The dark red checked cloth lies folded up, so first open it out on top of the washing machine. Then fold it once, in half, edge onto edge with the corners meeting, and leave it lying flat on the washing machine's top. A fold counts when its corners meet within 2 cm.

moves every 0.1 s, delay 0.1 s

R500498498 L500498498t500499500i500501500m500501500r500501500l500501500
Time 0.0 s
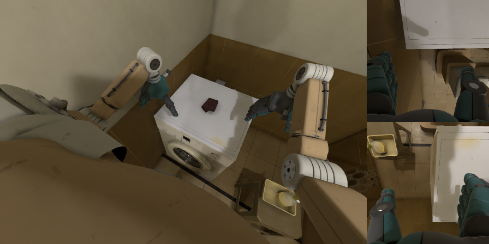C558 R607640337499600500415499553156t500404681i543593684m514593684r486593684l457593684e581593260 L467641362500600500585500447156t500597680i543407683m514407683r486407683l457407683e413603307

R505495497 L507496501501504498500t500494500i500506500m500506500r500506500l500506500
R512491495 L516494505503510495500t500488500i500512500m500512500r500512500l500512500
R521486492 L527492510503516493500t500488500i500512500m500512500r500512500l500512500
R528482490 L537490513504522494500t500490500i500511500m500511500r500511500l500511500
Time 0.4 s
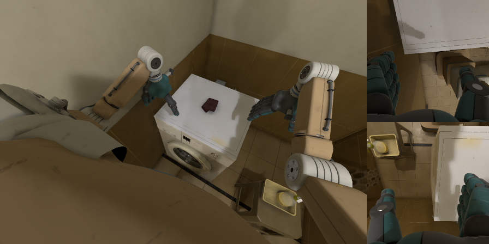C558 R610638336500600500415500553156t500404681i543593684m514593684r486593684l457593684e583592259 L472640364505600502579497438148t500589681i543415684m514415684r486415684l457415684e414603308

R530480490 L542488516505525495500t500490499i500511500m500511500r500511500l500511500
R529481490500501500500 L543488516505525496500t500490499i500511500m500511500r500511500l500511500
R523484492 L543488516505525497500t500490500i500511500m500511500r500511500l500511500
R515488493 L543488516505526498500t500489500i500511500m500511500r500511500l500511500
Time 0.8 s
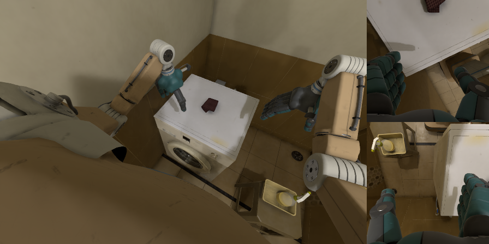C558 R623630332500600500415500553156t500404681i543593684m514593684r486593684l457593684e592588258 L490636372513599504550497413122t500577681i543429684m514429684r486429684l457429684e428605313

R508492495 L543488517506526499500t500489500i500511500m500511500r500511500l500511500
L543487516506525500500t500489500i500511500m500511500r500511500l500511500
L543487516505525502500t500489500i500511500m500511500r500511500l500511500
L544487516504525504500t500489500i500511500m500511500r500511500l500511500
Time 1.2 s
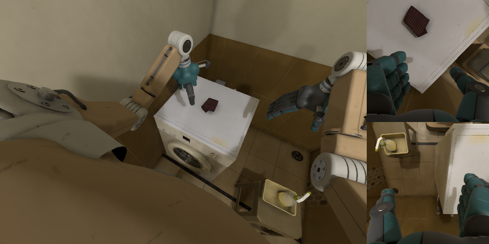C558 R625628331500600500415500553156t500404681i543593684m514593684r486593684l457593684e595586257 L512631381516599504507503400095t500565681i543444684m514444684r486444684l457444684e453602321

L545488517502525507500t500489500i500512500m500512500r500512500l500512500
L545488517501525510500t500489500i500512500m500512500r500512500l500512500
L544487515500525510500t500489500i500512500m500512500r500512500l500512500
L541487514500524508500t500489500i500512500m500512500r500512500l500512500
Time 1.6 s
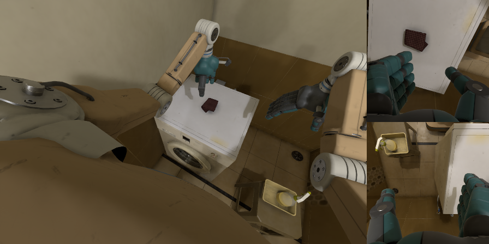C558 R625628331500600500415500553156t500404681i543593684m514593684r486593684l457593684e595586257 L529628388506600500472502404073t500555681i543456684m514456684r486456684l457456684e472592326

L532489511501519504500t500488500i500506500m500506500r500506500l500506500
L522492507502514501500t500488499i500506499m500506499r500506499l500506499
L511495504502508500500t500488499
Lt500493498i500505499m500505499r500505499l500505499
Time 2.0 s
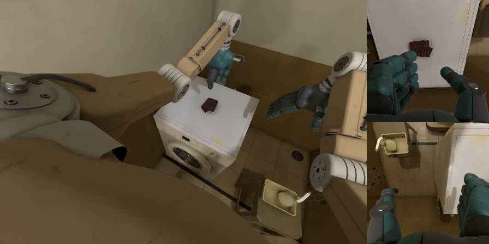C558 R625628331500600500415500553156t500404681i543593684m514593684r486593684l457593684e594586257 L542624393499600499447499415052t500543681i543465684m514465684r486465684l457465684e488576330

Lt500498500i500502500m500502500r500502500l500502500
Lt500498500i500500501m500500501r500500501l500500501
L498498499t500489498i500503499m500503499r500503499l500503499
Lt500498500i500500501m500500501r500500501l500500501
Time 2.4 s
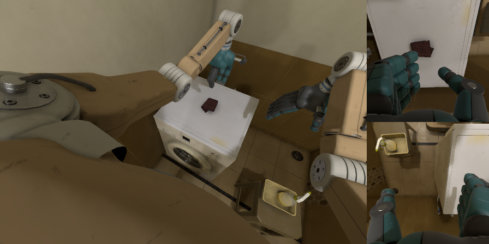C558 R625628331500600500415500553156t500404681i543593684m514593684r486593684l457593684e594586257 L542624393499600500447500415045t500538680i543467684m514467684r486467684l457467684e490576331

R499498498 Lt500496500i500502500m500502500r500502500l500502500
R498497497 Lt500502501i500499500m500499500r500499500l500499500
Li500499500m500499500r500499500l500499500
hold
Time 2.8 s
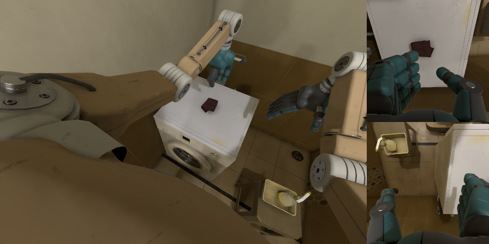C558 R625628331500600500415500553156t500404681i543593684m514593684r486593684l457593684e594587256 L542624393500600500447500415041t500535680i543468683m514468683r486468683l457468683e490576331

hold
R499499499 L499500498
R499504499e501499505 L499504498e504498503
R499511498e501507505 L499511498e504505503
R499517498e501513505 L499517498e504511503
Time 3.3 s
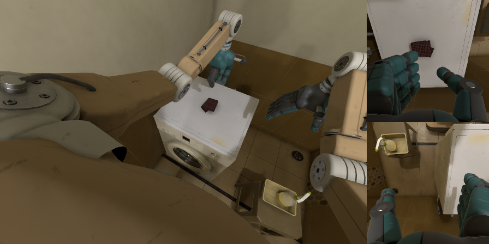C558 R625628331500600500415500553156t500404681i543593684m514593684r486593684l457593684e594586257 L542624393500600500447500415042t500535680i543468684m514468684r486468684l457468684e490576331

R499521499e501516505 L499521498e504514503
R499526498e500518504 L498526498e504516502
R499525498e500517504 L498525498e503515502
R499520499e500515505 L499520498e504513502
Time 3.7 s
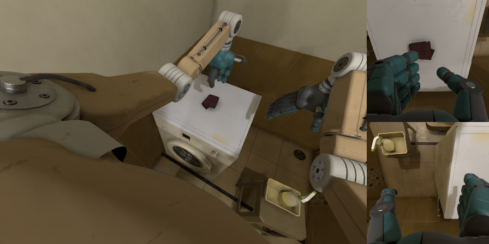C558 R625629331500600500415500553156t500404681i543593684m514593684r486593684l457593684e594587256 L542625393500600500447500415042t500535680i543468684m514468684r486468684l457468684e490576330

R498519499e500515505 L499519498e504513503
R498519498e501516505 L499519498e504514503
R499521498e501516505 L499520498e504514503
R500520499e501516505 L499520498e504514503
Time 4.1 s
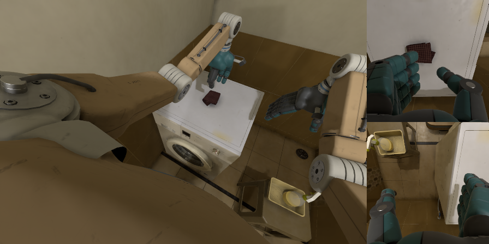C558 R625629331500600500415500553156t500404681i543593684m514593684r486593684l457593684e594587256 L542626393500600500447500415042t500535680i543468684m514468684r486468684l457468684e490576330

R499520499e501516505 L499520498e503514503
R499519498e501516505 L498519498e503514503
R499519498e501516505 L498519498e503514503
R499517498e501515505 L499518498e504514503
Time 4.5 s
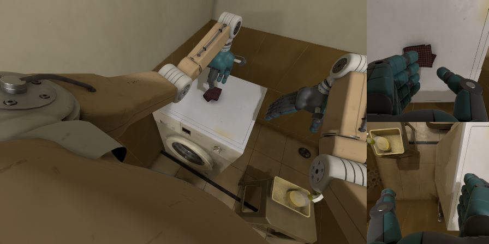C558 R625629330500600500415500553156t500404681i543593684m514593684r486593684l457593684e594587256 L542626393500600500447500415042t500535680i543468684m514468684r486468684l457468684e490576330

R499513499e502513506 L499513498e504512504
R499506499e502505506 L499505499e504503504
hold
R499497499
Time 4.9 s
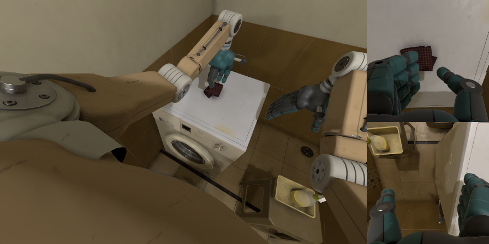C558 R624627330500600500415500553156t500404681i543593684m514593684r486593684l457593684e594587256 L542624393500600500447500415042t500535680i543468684m514468684r486468684l457468684e489576330

hold
hold
hold
L499508497503499498500
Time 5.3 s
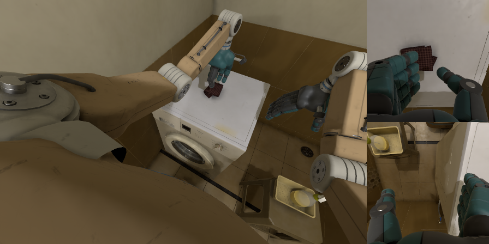C558 R625627330500600500415500553156t500404681i543593684m514593684r486593684l457593684e594587257 L542624393500600500447500415042t500535680i543468684m514468684r486468684l457468684e490576331

L499519496505497496500
L499525495506497496500
L500523497506497496500
L500519497
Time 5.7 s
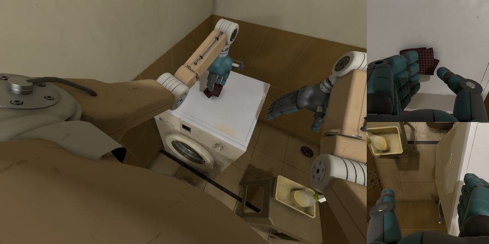C558 R625627330500600500415500553156t500404681i543593684m514593684r486593684l457593684e594587257 L542631392504600506450507414042t500535680i543468684m514468684r486468684l457468684e487584327

L499515498
L499513499501500500500
L499512498
L499506498
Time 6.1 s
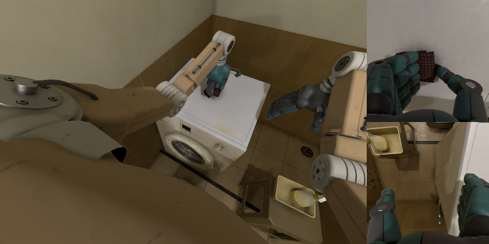C558 R625627330500600500415500553156t500404681i543593684m514593684r486593684l457593684e594587257 L542639392505599509451511413042t500535680i543468684m514468684r486468684l457468684e485588324

hold
hold
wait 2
L498497498
L498497497
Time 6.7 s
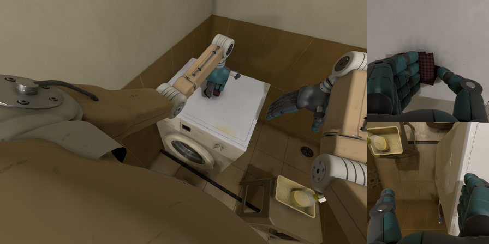C558 R625627330500600500415500553156t500404681i543593684m514593684r486593684l457593684e594587257 L542641392505599510451511413042t500535680i543468684m514468684r486468684l457468684e485589323

hold
hold
hold
Lt500495500i500505500m500505500r500505500l500505500
hold
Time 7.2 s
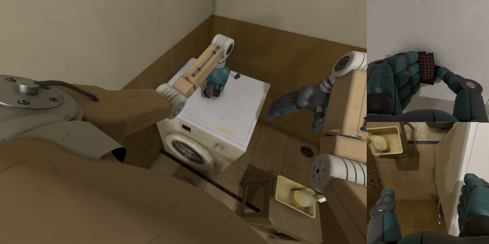C558 R625627330500600500415500553156t500404681i543593684m514593684r486593684l457593684e594587257 L542641392505599510451511413042t500535680i543468684m514468684r486468684l457468684e485590323

Li500505500m500505500r500505500l500505500
Lt500495500i500505500m500505500r500505500l500505500
Lt500496500i500505500m500505500r500505500l500505500
Lt500496500i500505500m500505500r500505500l500505500
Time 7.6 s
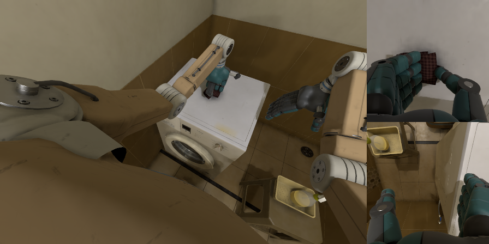C558 R625627330500600500415500553156t500404681i543593684m514593684r486593684l457593684e594587257 L542641392505599510451511413029t500530680i543475684m514475684r486475684l457475684e485590323

Lt500496500i500505500m500505500r500505500l500505500
Lt500496500i500505500m500505500r500505500l500505500
Lt500496500i500505500m500505500r500505500l500505500
Lt500496500i500505500m500505500r500505500l500505500
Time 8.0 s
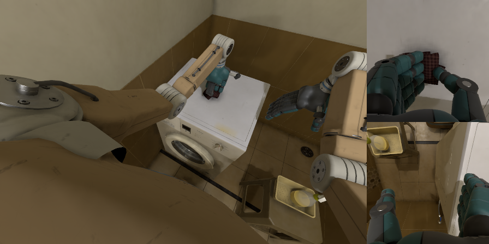C558 R625627330500600500415500553156t500404681i543593684m514593684r486593684l457593684e594587257 L542641392505599510451511413020t500526680i543480684m514480684r486480684l457480684e485590323

Lt500496500i500505500m500505500r500505500l500505500
Lt500496500i500505500m500505500r500505500l500505500
Lt500496500i500505500m500505500r500505500l500505500
Lt500496500i500505500m500505500r500505500l500505500
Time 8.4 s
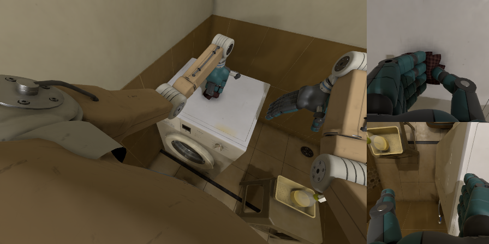C558 R625627330500600500415500553156t500404681i543593684m514593684r486593684l457593684e594587257 L542641392505599510451511413011t500523680i543486684m514486684r486486684l457486684e485590323

Lt500495500i500505500m500505500r500505500l500505500
Lt500495500i500506500m500506500r500506500l500506500
Lt500495500i500506500m500506500r500506500l500506500
Lt500499499i500507499m500507499r500507499l500507499
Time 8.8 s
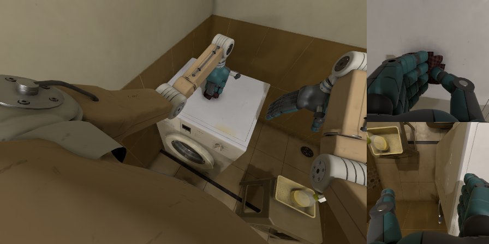C558 R625627330500600500415500553156t500404681i543593684m514593684r486593684l457593684e594587257 L542641392505599510451511413004t500521681i543490684m514490684r486490684l457490684e485590323

Lt500493497i500504498m500504498r500504498l500504498
Lt500482493i500508496m500508496r500508496l500508496
Lt500472487i500511494m500511494r500511494l500511494
Lt500471486i500512495m500512495r500512495l500512495
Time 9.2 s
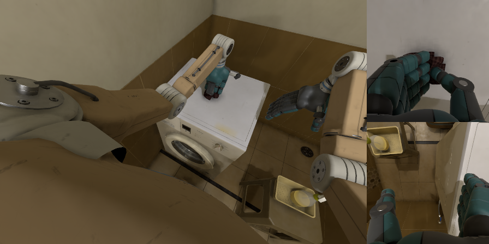C558 R625627330500600500415500553156t500404681i543593684m514593684r486593684l457593684e594587257 L542641392505599510451511413000t500518680i543494683m514494683r486494683l457494683e485590323

Li500511495m500511495r500511495l500511495
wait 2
L499491499
L499483498
L499478498
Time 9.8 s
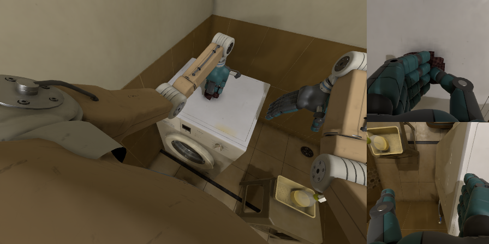C558 R625627330500600500415500553156t500404681i543593684m514593684r486593684l457593684e594587257 L542638392506599510451511413000t500517680i543495683m514495683r486495683l457495683e485589323

L498479499
L498481499
L499485499
L499491499
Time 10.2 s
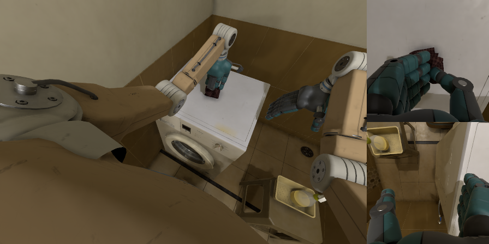C558 R625627330500600500415500553156t500404681i543593684m514593684r486593684l457593684e594587257 L542631392506599510451511413000t500517680i543495683m514495683r486495683l457495683e485587325

hold
L499498498
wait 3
R499496498 L499497498
R499490499e500487504 L499491499e503486503
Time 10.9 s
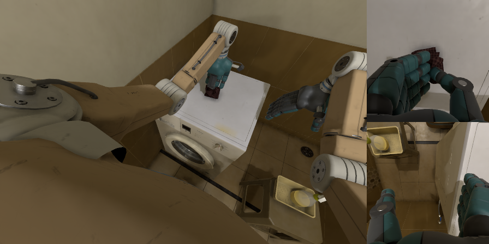C558 R625627330500600500415500553156t500404681i543593684m514593684r486593684l457593684e594587257 L542629392505599510451511413000t500517680i543495683m514495683r486495683l457495683e485587325

R499483499e500478504 L499482499e503477503
R499476499e500472505 L499475499e503472503
R499473498e501472505 L499473498e503472504
R499476498e501474505 L499476498e503473504
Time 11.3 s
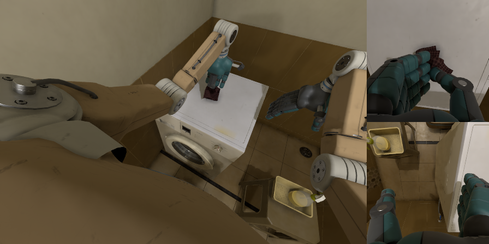C558 R625627330500600500415500553156t500404681i543593684m514593684r486593684l457593684e594586257 L542628392505599510451511413000t500517680i543495683m514495683r486495683l457495683e485586325

R499480499e500475505 L499480499e503474503
R499480499e500474505 L499480499e503474503
R499478499e501474505 L499479499e503474503
R499478498e501475504 L499479498e503475503
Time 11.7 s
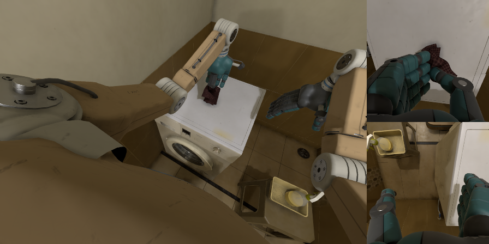C558 R625626331500600500415500553156t500404681i543593684m514593684r486593684l457593684e595586257 L542628392505599510451511413000t500517680i543495683m514495683r486495683l457495683e486586326

R499480498e500475504 L499481498e503475502
R499483499e500475504 L499482498e503475502
R499488499e499478504 L499487498e503478502
hold
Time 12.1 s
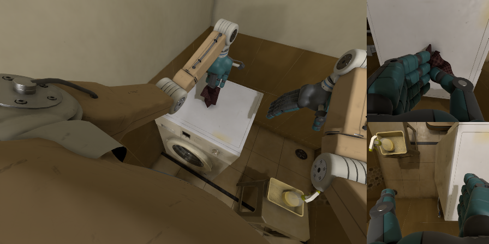C558 R625627331500600500415500553156t500404681i543593684m514593684r486593684l457593684e594585257 L542629392505599510451511413000t500517680i543495683m514495683r486495683l457495683e486586325

hold
hold
hold
hold
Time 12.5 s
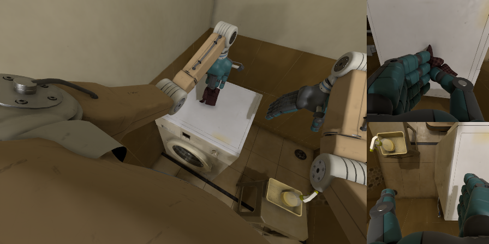C558 R625628331500600500415500553156t500404681i543593684m514593684r486593684l457593684e594586257 L542630392505599509451511413000t500517680i543495683m514495683r486495683l457495683e486587325

hold
hold
L499498499
hold
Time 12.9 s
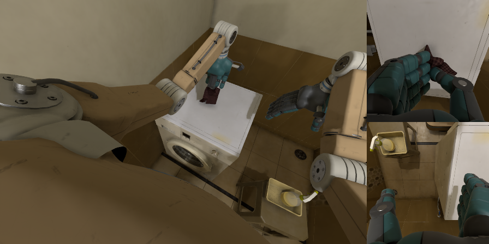C558 R625627331500600500415500553156t500404681i543593684m514593684r486593684l457593684e594586257 L542629392505599510451511413000t500517680i543495683m514495683r486495683l457495683e486587325

hold
hold
hold
hold
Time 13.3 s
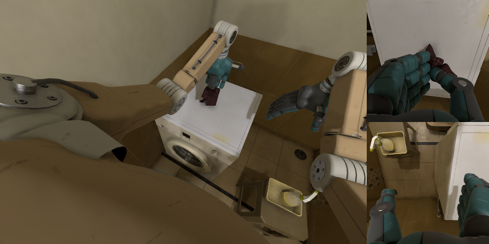C558 R625627331500600500415500553156t500404681i543593684m514593684r486593684l457593684e594586257 L542629392505599510451511413000t500517680i543495683m514495683r486495683l457495683e486586325

hold
hold
hold
hold
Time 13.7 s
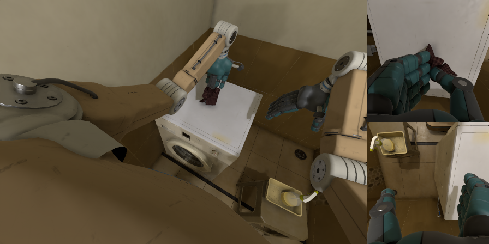C558 R625627331500600500415500553156t500404681i543593684m514593684r486593684l457593684e594586257 L542629392505599510451511413000t500517680i543495683m514495683r486495683l457495683e486586325

hold
hold
hold
hold
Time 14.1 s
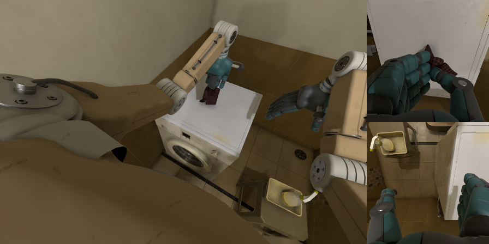C558 R625627331500600500415500553156t500404681i543593684m514593684r486593684l457593684e594586257 L542629392505599510451511413000t500517680i543495683m514495683r486495683l457495683e486586325

hold
L502495497499493500500
L504492496497484499500
L507490495496477500500
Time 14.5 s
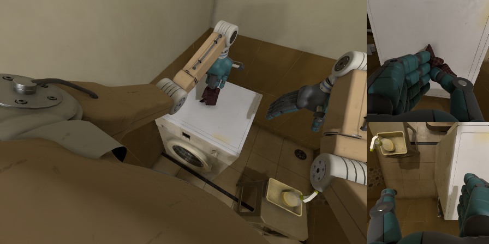C558 R625627331500600500415500553156t500404681i543593684m514593684r486593684l457593684e594586257 L543629392505599509455510411000t500517680i543495683m514495683r486495683l457495683e486586325

L507489495496472500500
L509487495496470500500
L509487494495470501500
L510488491496469501500
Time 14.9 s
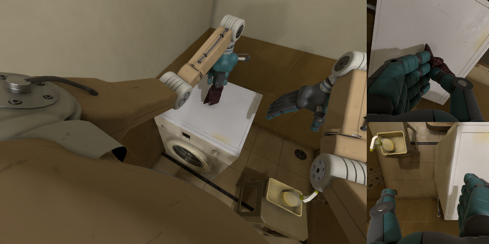C558 R625627331500600500415500553156t500404681i543593684m514593684r486593684l457593684e594586257 L546625390503600504494504400000t500517679i543495683m514495683r486495683l457495683e490580327

L512490487498468500500
L515493483499469500500
L517494481499469500500
L517495480500469500500
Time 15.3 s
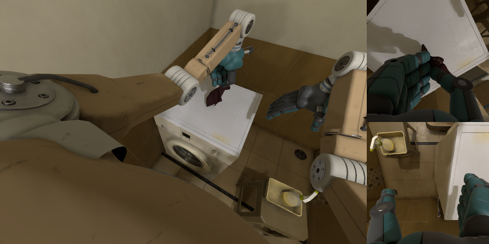C558 R625627331500600500415500553156t500404681i543593684m514593684r486593684l457593684e594587257 L553621385500600500546500411000t500516679i543495683m514495683r486495683l457495683e497576326

L517496479500469500500
L516496480500470499500
L514496483500473499500
L510497486500479500500
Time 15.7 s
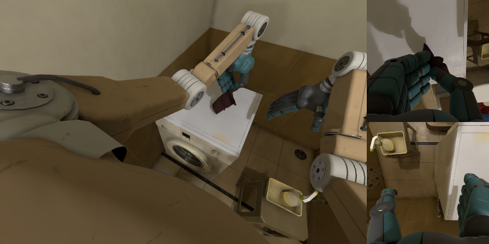C558 R625628331500600500415500553156t500404681i543593684m514593684r486593684l457593684e594586257 L560620377501600501578500438000t500516679i543495683m514495683r486495683l457495683e501576322

L507497491500486500500
L502498495499493500500
hold
L497498499
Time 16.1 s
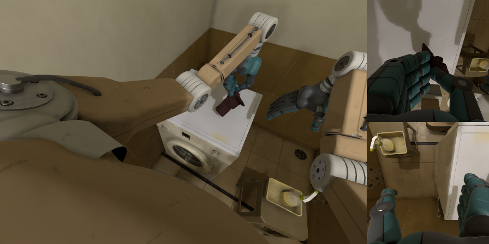C558 R625628331500600500415500553156t500404681i543593684m514593684r486593684l457593684e594586257 L564620374500600500590500457000t500516679i543495683m514495683r486495683l457495683e503576320

hold
hold
hold
hold
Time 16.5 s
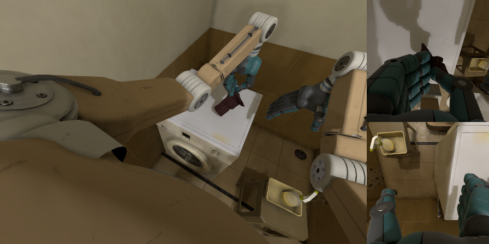C558 R625627331500600500415500553156t500404681i543593684m514593684r486593684l457593684e594586257 L564620374500600500590500457000t500516679i543495683m514495683r486495683l457495683e503576320

L497498499
hold
hold
hold
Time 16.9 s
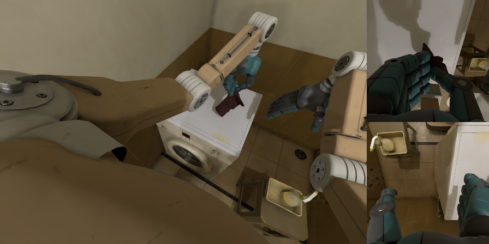C558 R625628331500600500415500553156t500404681i543593684m514593684r486593684l457593684e594586257 L564620374500600500590500457000t500516679i543495683m514495683r486495683l457495683e503576320

hold
hold
hold
hold
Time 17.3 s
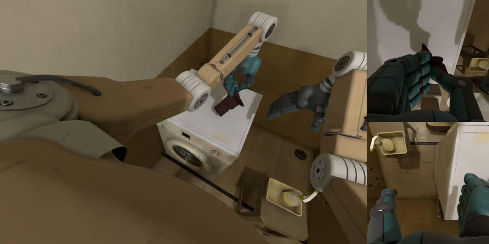C558 R625627331500600500415500553156t500404681i543593684m514593684r486593684l457593684e594586257 L564620374500600500590500457000t500516679i543495683m514495683r486495683l457495683e503576320

hold
hold
hold
hold
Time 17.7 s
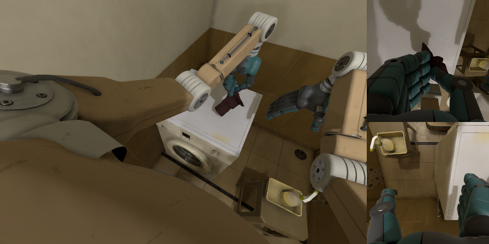C558 R625627331500600500415500553156t500404681i543593684m514593684r486593684l457593684e594586257 L564620374500600500590500457000t500516679i543495683m514495683r486495683l457495683e503576320

hold
hold
hold
hold
